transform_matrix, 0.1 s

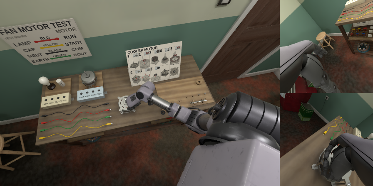R 391 -274 78, -1 0 -100, 59 81 -1, 0, tips 16 36 108, 22 55 110, 5 45 63, -12 43 56, -28 41 51. L 265 414 197, 0 0 -100, -99 -14 0, 96, tips 15 12 123, 26 -105 124, 5 -106 125, -16 -106 122, -40 -102 103. Base. Head -57 65. Camera 193 -51 953, 23 -35 -91, -84 -54 0
right matrix: -0.807 0.591 -0.006 0.391 0.591 0.807 -0.003 -0.274 0.003 -0.006 -1.000 0.078; gripper: 0.000; thumb: 0.016 0.036 0.108; index: 0.022 0.055 0.110; middle: 0.005 0.045 0.063; ring: -0.012 0.043 0.056; little: -0.028 0.041 0.051
left matrix: 0.139 -0.990 -0.004 0.265 -0.990 -0.139 0.000 0.414 0.000 0.004 -1.000 0.197; gripper: 0.096; thumb: 0.015 0.012 0.123; index: 0.026 -0.105 0.124; middle: 0.005 -0.106 0.125; ring: -0.016 -0.106 0.122; little: -0.040 -0.102 0.103
base: 0.000 0.000 0.000
head: -0.995 1.134

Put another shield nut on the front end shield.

right matrix: -0.458 0.889 -0.007 0.392 0.889 0.458 0.000 -0.277 0.003 -0.006 -1.000 0.077; thumb: 0.017 0.043 0.105; index: 0.022 0.047 0.106; ring: -0.012 0.043 0.055
left matrix: 0.139 -0.990 -0.003 0.265 -0.990 -0.139 0.001 0.414 -0.001 0.003 -1.000 0.198
